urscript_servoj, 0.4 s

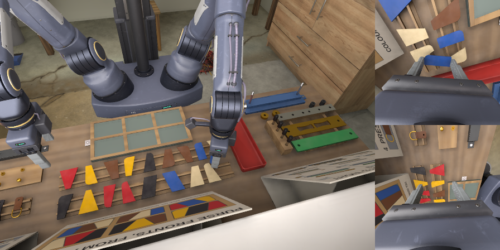R joints 8 14 5 95 -22 72 -86, 435 -302 161, 0 0 -100, -100 0 0, 75. L joints -20 36 -15 96 -14 52 82, 487 159 43, 0 0 -100, -91 42 0, 68. Torso joints 380. Camera 847 -46 674, -61 18 -77, 26 97 2
servoj([0.1423, 0.2371, 0.0934, 1.6629, -0.3878, 1.2505, -1.4958]) # right
rq_move(81) # right
servoj([-0.3536, 0.6349, -0.2627, 1.6751, -0.2486, 0.9079, 1.4351]) # left
rq_move(98) # left
set_torso([0.380])

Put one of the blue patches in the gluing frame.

servoj([-0.3628, 0.5978, -0.1882, 1.7584, -0.3050, 0.8917, 1.2344]) # left
rq_move(104) # left
